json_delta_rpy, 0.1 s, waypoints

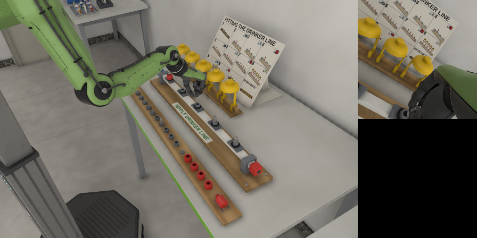R 504 -310 148, -1 0 -100, 90 -43 -1, 3, tips 15 37 124, 24 54 125, 6 56 126, -10 43 56. Base. Camera -214 -915 786, 55 54 -63, 66 -75 -7

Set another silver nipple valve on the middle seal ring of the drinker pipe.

{"arm": {"position": {"x": 11.0, "y": -5.3, "z": -12.1}, "rotation": {"roll": 0.0, "pitch": -0.2, "yaw": 0.2}, "grip": 0.00, "thumb": {"thumb_x": 0.1, "thumb_y": 11.7, "thumb_z": -3.9}, "index": {"index_x": -1.2, "index_y": -4.2, "index_z": -1.6}, "middle": {"middle_x": -0.7, "middle_y": -6.0, "middle_z": -2.2}, "ring": {"ring_x": 0.0, "ring_y": 0.2, "ring_z": -0.2}}}
